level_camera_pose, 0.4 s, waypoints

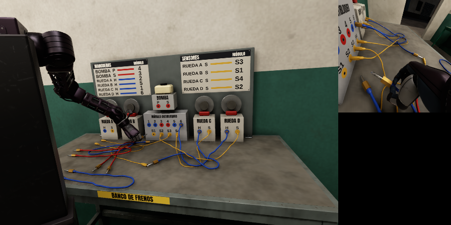R -197 381 1008, 22 90 38, 65 15 -75, 1, tips 15 27 90, 16 43 92, 5 38 53, -9 35 47, -18 35 43. Base. Camera 423, -2 22 97, 100 7 0
R451595502522590538565515425001t500500500i500500500m500500500r500500500l500500500 B500500500

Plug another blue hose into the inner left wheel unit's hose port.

R443593504504589545575528440000t501513493i503487490
